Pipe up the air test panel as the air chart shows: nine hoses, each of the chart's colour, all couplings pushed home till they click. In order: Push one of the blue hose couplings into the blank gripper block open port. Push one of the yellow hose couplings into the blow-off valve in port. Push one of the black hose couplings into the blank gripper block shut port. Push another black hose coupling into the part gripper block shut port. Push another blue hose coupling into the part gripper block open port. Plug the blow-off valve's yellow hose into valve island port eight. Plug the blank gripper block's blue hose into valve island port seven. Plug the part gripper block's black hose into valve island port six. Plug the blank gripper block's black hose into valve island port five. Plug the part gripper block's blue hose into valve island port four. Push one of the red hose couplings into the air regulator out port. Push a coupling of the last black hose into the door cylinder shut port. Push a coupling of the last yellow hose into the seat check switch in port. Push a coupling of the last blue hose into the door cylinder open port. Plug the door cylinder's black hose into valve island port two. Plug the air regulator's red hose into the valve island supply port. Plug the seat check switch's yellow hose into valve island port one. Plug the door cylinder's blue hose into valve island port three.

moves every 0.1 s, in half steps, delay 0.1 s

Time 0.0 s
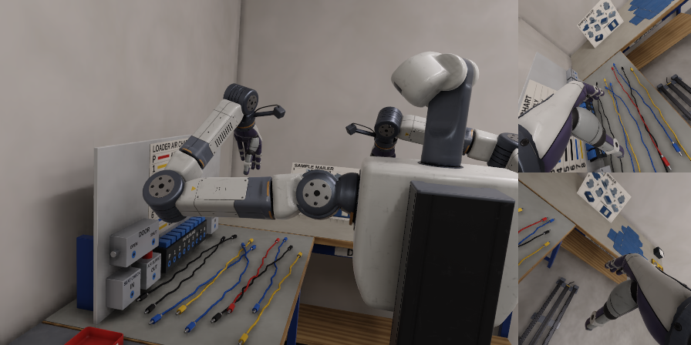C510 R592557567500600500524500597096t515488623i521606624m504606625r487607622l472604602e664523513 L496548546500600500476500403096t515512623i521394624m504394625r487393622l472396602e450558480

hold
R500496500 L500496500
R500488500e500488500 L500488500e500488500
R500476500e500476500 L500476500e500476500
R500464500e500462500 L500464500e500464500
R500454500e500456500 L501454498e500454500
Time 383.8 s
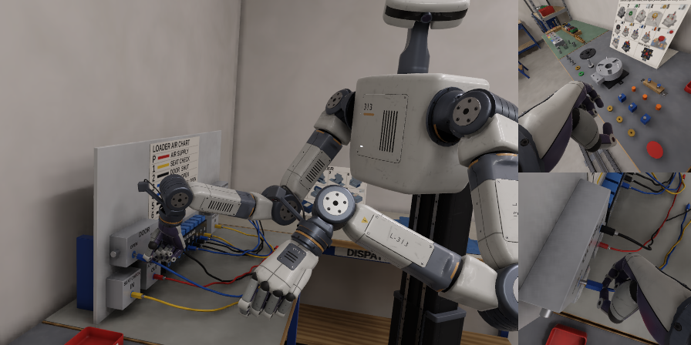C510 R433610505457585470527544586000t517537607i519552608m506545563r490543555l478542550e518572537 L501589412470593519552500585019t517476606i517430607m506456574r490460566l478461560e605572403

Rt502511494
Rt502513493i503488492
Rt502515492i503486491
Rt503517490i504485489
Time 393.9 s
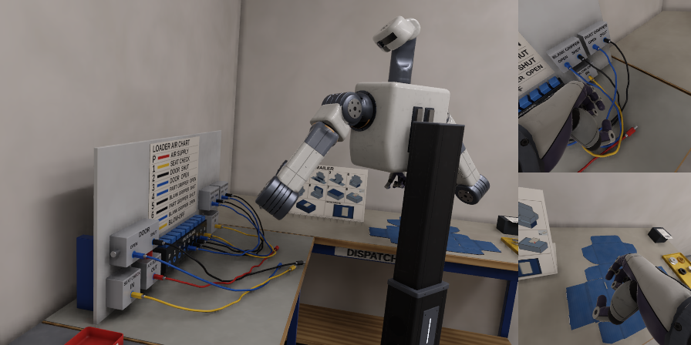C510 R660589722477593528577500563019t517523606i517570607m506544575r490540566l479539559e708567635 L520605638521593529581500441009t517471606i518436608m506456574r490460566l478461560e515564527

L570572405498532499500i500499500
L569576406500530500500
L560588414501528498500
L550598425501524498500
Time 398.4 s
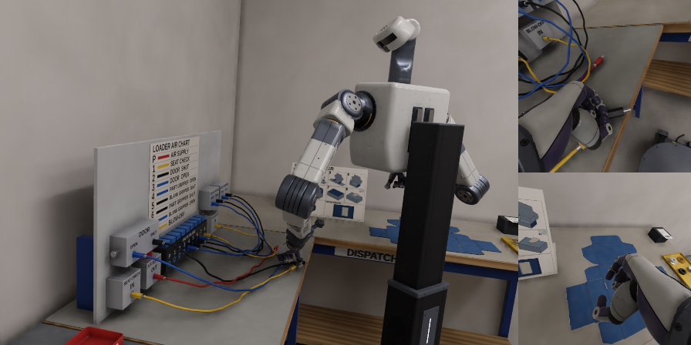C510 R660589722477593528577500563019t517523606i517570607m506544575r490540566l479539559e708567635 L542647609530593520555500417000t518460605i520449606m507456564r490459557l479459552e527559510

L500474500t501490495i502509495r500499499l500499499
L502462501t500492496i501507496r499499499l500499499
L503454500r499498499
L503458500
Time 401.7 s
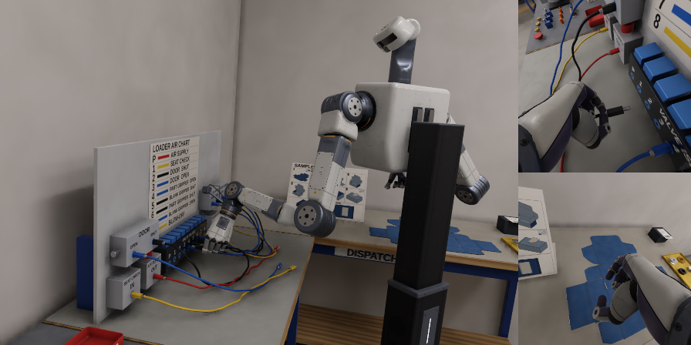C510 R660589722477593528577500563019t517523606i517570607m506544575r490540566l479539559e708568635 L459628577465591522510480597000t517459605i519450607m507455562r490457555l478458550e542581539

L484528500
hold
Lt503484490i503515489
L500498500500500500500t503488493i503511492
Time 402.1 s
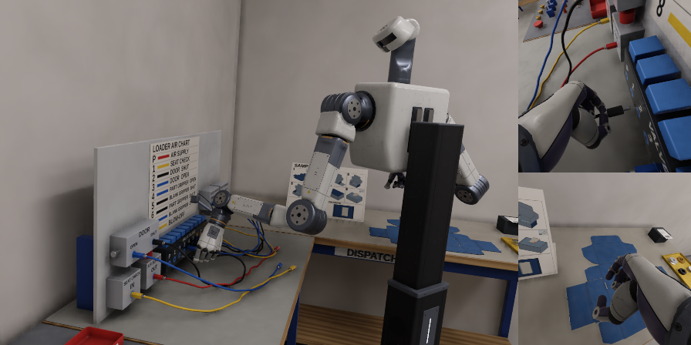C510 R660589722477593528577500563019t517523606i517570607m506544575r490540566l479539559e708567635 L454635577463591520503479598000t517459605i519450607m507455562r490457555l478458550e539582544

Lt502492496i502508495
hold
hold
L500500500
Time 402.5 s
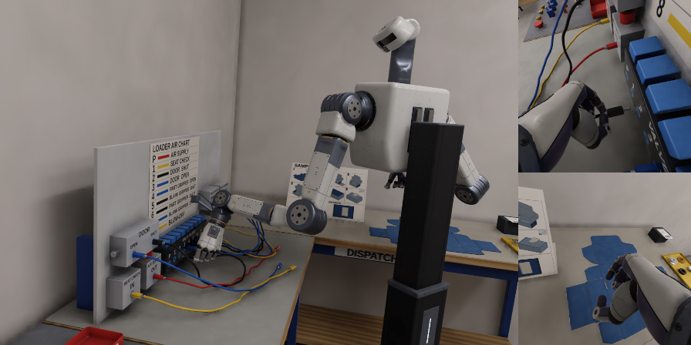C510 R660589723477593528577500563019t517523606i517570607m506544575r490540566l479539559e708567635 L454635577463591520503479598000t517459605i519450608m507455562r490457555l478458550e539582544

L499500502
L495504512
L491506519
L494504516
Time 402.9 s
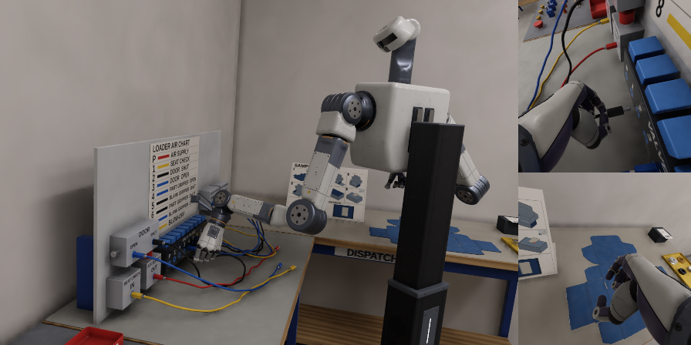C510 R660589722477593528577500563019t517523606i517570607m506544575r490540566l479539559e708567635 L453635578463591520503479598000t517459605i519450608m507455562r490457555l478458550e539582545

hold
L502500501
hold
hold
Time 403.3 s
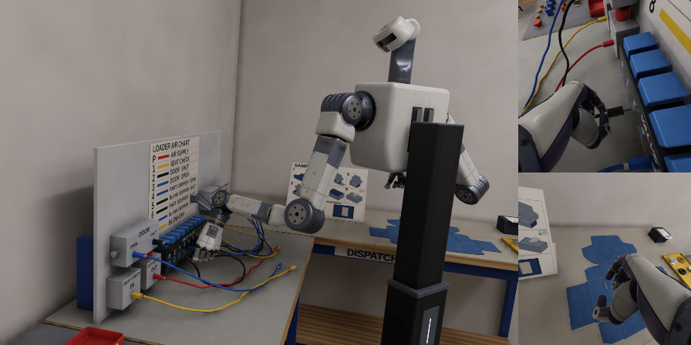C510 R660589722477593528577500563019t517523606i517570607m506544575r490540566l479539559e708567635 L453635580463591520503479598000t517459605i519450608m507455562r490457555l478458550e538582547

hold
L498502499
L497502497
L494502498
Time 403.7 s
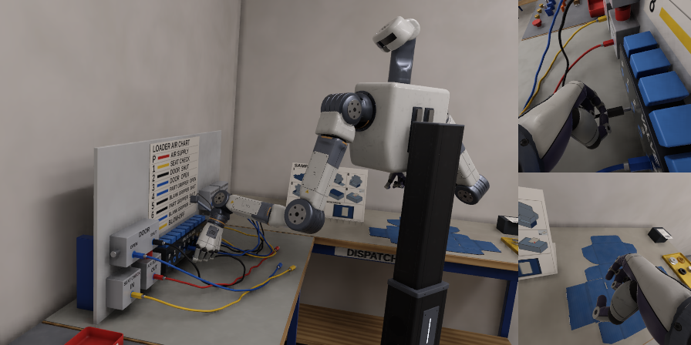C510 R660589722477593528577500563019t517523606i517570607m506544575r490540566l479539559e708567635 L453636580463591520503479598000t517459605i519450608m507455562r490457555l478458550e538582547

L492500501
L492500501
L492498501
L492498501
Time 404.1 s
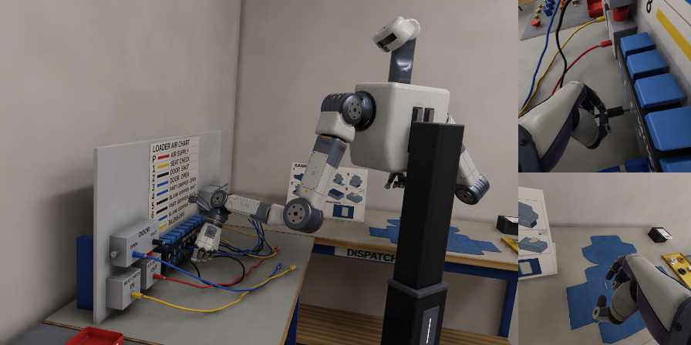C510 R660589722477593528577500563019t517523606i517570607m506544575r490540566l479539559e708567635 L451636580463591520503479598000t517459605i519450608m507455562r490457555l478458550e537582547

L492498501
L493498499
Lt502490495i502510493
Lt503488493i503512492
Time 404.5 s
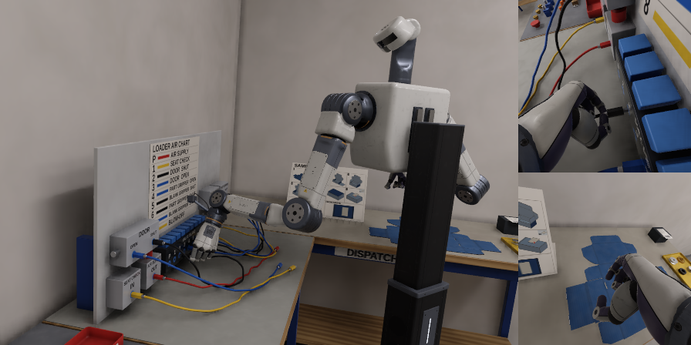C510 R660589722477593528577500563019t517523606i517570607m506544575r490540566l479539559e708567635 L450635580463591520503479598000t517459605i519450608m507455562r490457555l478458550e536582548

Lt503486492i503513490
Lt503485491i503515489
L494498500t504482489i504517487
L490496502t504482488
L482496503
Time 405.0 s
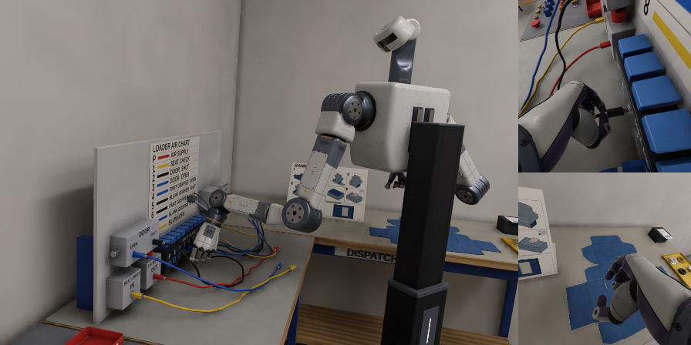C510 R660589722477593528577500563019t517523606i517570607m506544575r490540566l479539559e708567635 L450635580463591520503479598000t517458605i519450608m507455562r490457555l478458550e536582548

L475496504
L472496505
L472496505
L476498506
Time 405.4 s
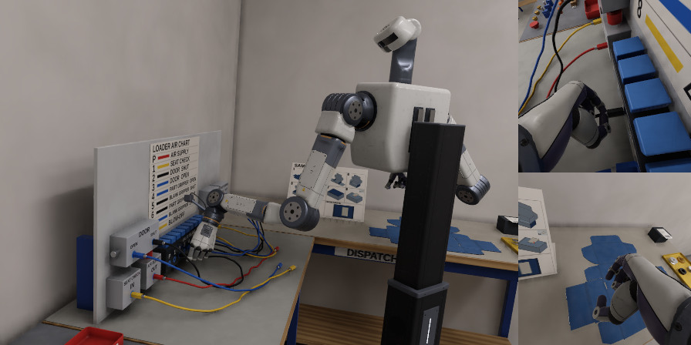C510 R661589722477593528577500563019t517523606i517570607m506544575r490540566l479539559e708567635 L448635580464591520502480598000t517458605i519450608m507455562r490457555l478458550e534581549

hold
L483494504
L496494502
L501494498
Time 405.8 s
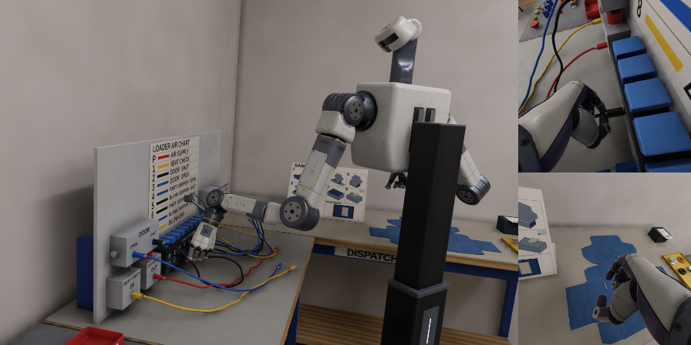C510 R661589722477593528577500563019t517523606i517570607m506544575r490540566l479539559e708568635 L448635580464591520502480598000t517458605i519450608m507455562r490457555l478458550e533581549

hold
L501496498
hold
hold
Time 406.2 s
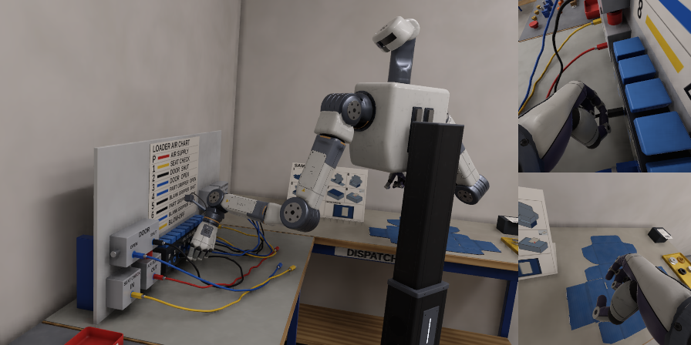C510 R660589722477593528577500563019t517523606i517570607m506544575r490540566l479539559e708567635 L448635580463591520503479598000t517458605i519450608m507455562r490457555l478458550e534581549

Lt504483489m500500501
Lt502490493i502509492m500500502r500501502l501501502
Lt501505499i499493498m500501504r500502506l502503504
Lt500514501i497481500m500501510r500502509l501502505
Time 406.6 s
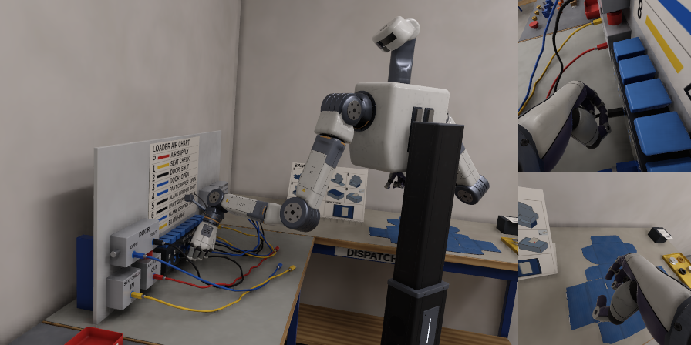C510 R660589722477593528577500563019t517523606i517570607m506544575r490540566l479539559e708567635 L448635580463591520503479598000t517459605i520450607m507455564r490457557l478458552e534581549

Lt500517502i497480500m500501506r500502507l501502507
Lt500515502i498486501r500501505
Lt500509500i499496500m499500504r500500502l500500503
Lt500502500r500500501l500500501
